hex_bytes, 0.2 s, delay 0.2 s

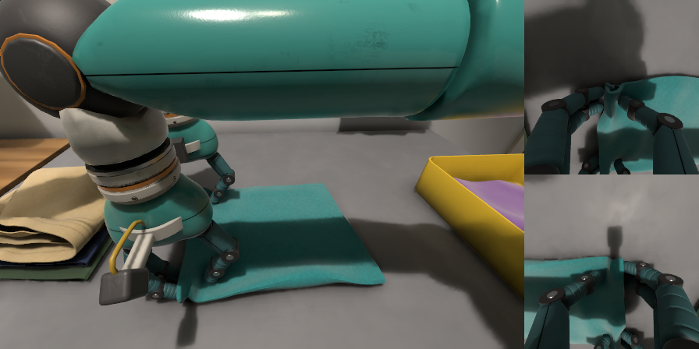R -82 254 146, 9 100 1, -99 9 -13, 24, tips 0 -20 143, 12 20 145, -12 21 145. L -100 254 286, 9 100 1, 99 -9 12, 18, tips 0 17 142, 12 -18 144, -12 -19 144. Base. Head -3 35. Camera 1051, 0 57 82, 100 0 0

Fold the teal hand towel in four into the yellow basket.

7FD80280E800800800FFF8008188058007DE7FC8007E68017FF7FF8147EF7FF7F4FFF8007D67FD8008137FD8008137FD800800800800800
